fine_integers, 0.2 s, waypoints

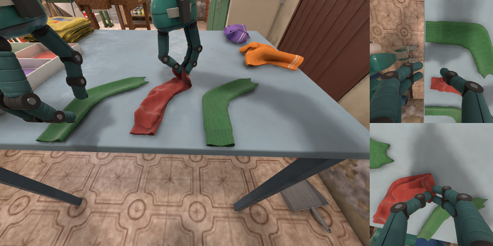R 512 7 56, 6 -11 -99, 50 -86 12, 0, tips 0 -7 143, 12 10 146, -12 8 145. L 342 174 87, 0 1 -100, 100 -4 0, 34, tips 0 26 146, 12 -25 147, -12 -25 147. Base. Head 0 49. Camera 186 0 215, 66 0 -75, 0 -100 0
51239,659,5644,29178,7809,451,0,0,-697,14343,1151,969,14590,-1152,845,14544,34194,17439,8733,-22590,-21742,-37,3401,0,2621,14559,1152,-2482,14691,-1152,-2497,14674,0,0,0,-17,8517

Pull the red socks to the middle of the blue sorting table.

50559,1549,5454,28960,7743,532,53,0,-350,14234,1152,589,14462,-1151,608,14465,34189,17436,8719,-22591,-21742,-33,3409,0,2578,14568,1152,-2470,14697,-1151,-2495,14697,1,8,0,-17,8526
